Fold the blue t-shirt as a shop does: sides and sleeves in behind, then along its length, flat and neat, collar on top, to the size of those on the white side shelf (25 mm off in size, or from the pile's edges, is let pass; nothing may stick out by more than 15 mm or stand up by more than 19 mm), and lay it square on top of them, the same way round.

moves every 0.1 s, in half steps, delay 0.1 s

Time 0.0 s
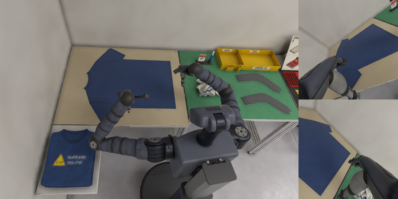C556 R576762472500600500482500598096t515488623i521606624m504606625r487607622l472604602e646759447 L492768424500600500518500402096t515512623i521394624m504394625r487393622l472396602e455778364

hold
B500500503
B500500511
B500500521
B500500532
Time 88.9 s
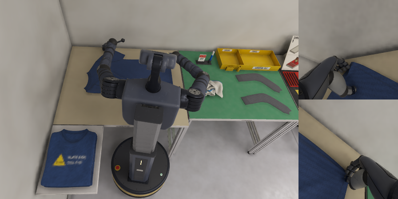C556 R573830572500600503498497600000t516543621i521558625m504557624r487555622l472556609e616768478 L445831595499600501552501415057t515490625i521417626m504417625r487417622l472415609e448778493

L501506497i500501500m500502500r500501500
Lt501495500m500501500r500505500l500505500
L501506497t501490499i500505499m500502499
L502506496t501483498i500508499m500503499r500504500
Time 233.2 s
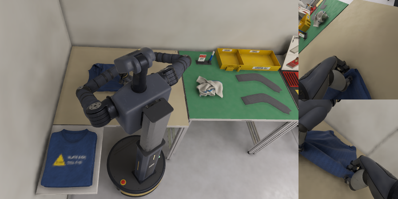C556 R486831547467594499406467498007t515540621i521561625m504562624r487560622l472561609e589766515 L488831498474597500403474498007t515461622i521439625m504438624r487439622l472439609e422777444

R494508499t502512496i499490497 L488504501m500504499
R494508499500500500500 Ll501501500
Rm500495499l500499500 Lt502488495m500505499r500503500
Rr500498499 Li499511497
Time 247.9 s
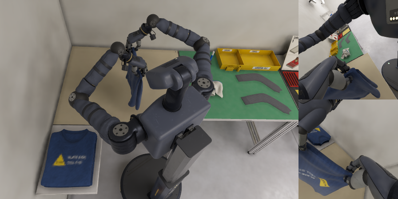C556 R500727489500600500402500481004t517539623i522558626m505558625r487553622l473554609e597702484 L509728442503600501402503481004t515460622i521440625m504441625r487444623l472444609e435721392

B483500500
hold
B500500506
B502500514
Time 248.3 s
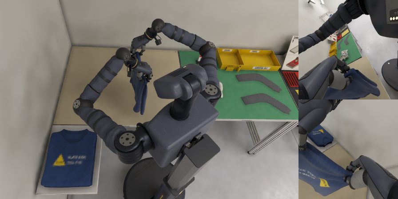C556 R505727482500600500402500481004t517539623i522559626m505558625r487553622l473554609e602702476 L514728435503600501402503481004t515460622i521440625m504441625r487444623l472444609e441721385

B503500523
B505500532
L498498494 B506500540
R496500498500498500500 B506500547
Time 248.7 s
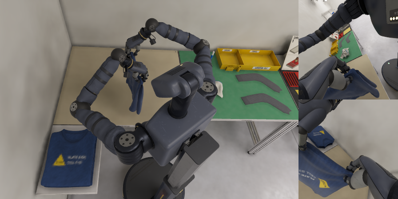C556 R495728481500600500403500475004t517539623i522559626m505557625r487552622l473554609e592702480 L507728434503600501403503474004t515460622i521440625m504441625r487444623l472444609e438721379

B507500554
R497500499 B508500560
R498498497 B509501566
L499498496 B510501571
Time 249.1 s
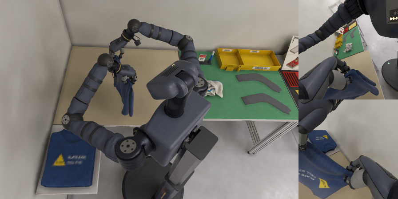C556 R472728472500600499409500458004t517539623i522559626m505557625r487552622l473554609e568702487 L492728428503600501409503459004t515460622i521440625m504441625r487444623l472444609e432721362

Lt502484494 B510501574
B510501576
Li499512496 B511501579
B511501580
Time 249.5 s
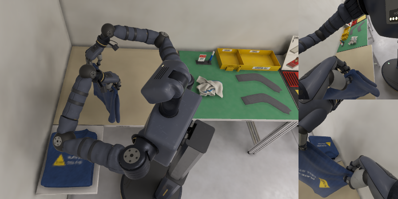C556 R442728453500600500421500439004t518539623i522559626m505557625r487552622l473554609e533702490 L472728414503600502421503439004t515460623i521440625m504441625r487444623l472444609e429721337

R501498497 B511501580
B511501579
B511501577
Lm501506498 B510501575
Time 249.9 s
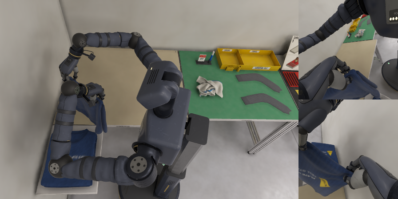C556 R416728426500600500438500421004t518539623i522559626m505557625r487552622l473554609e495702484 L455728396502600503438503422004t514460623i521441626m504441625r487444623l472444609e432721310

B509501571
B509501566
Li499513496r500503499 B508501561
B507501555
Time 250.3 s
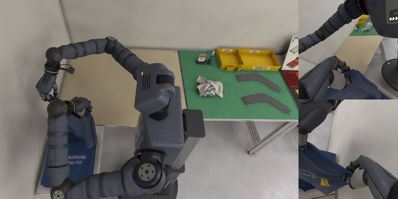C556 R400728397500600500457500410004t518539623i522559626m505557625r487552622l473554609e463702471 L444728376501600503457504410004t514460623i521441626m505441625r487444623l472444609e440721288

Ll500501500 B507501548
R502498503 Lt503483493 B506500541
Lm500506498 B504500533
B503500525
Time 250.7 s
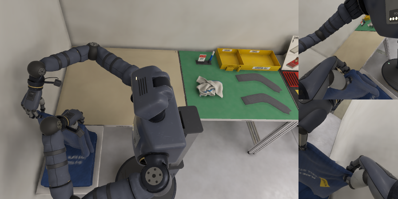C556 R392728375500600500471500404004t518539623i522559626m505557625r487552622l473554609e444702458 L439728361501600504471504404004t514461623i521441626m505442625r487445623l472445609e449721273

Lt504482493 B502500517
R502500503 L502500503 B501500508
Li500513495r500503499
Ll500501500
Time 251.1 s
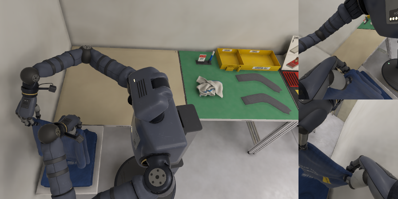C556 R390728367500600500477500403004t518539623i522559626m505557625r487552622l473554609e437702453 L438728356501600504476504403004t514461623i521441626m504442625r487445623l472445609e452721269

hold
L500498500r501503499
hold
hold
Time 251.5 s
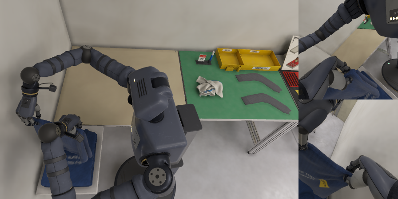C556 R390728368500600500477500403004t518539623i522559626m505557625r487552622l473554609e437702453 L437728356501600503476503403004t514461623i522442626m504442625r487445623l472446609e452721269

hold
hold
hold
hold
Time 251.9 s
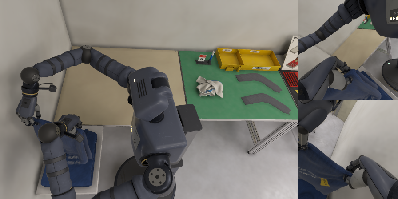C556 R390728368500600500477500403004t518539623i522559626m505557625r487552622l473554609e437702453 L437728356501600503476503403004t514461623i522442626m504442625r487445623l472446609e452721269

hold
hold
hold
hold
